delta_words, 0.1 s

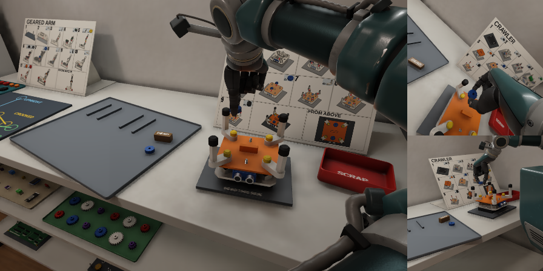R 67 221 477, 0 100 1, 27 -1 96, 11, tips 15 29 124, 16 65 125, 6 45 63, -10 43 56, -22 42 51. Camera 377, -1 53 85, 100 1 0

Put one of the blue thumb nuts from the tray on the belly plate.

R right 32 down 23 away 1 tipaway 0 close 11t501512497i502488497m500499500r500500500l500500500
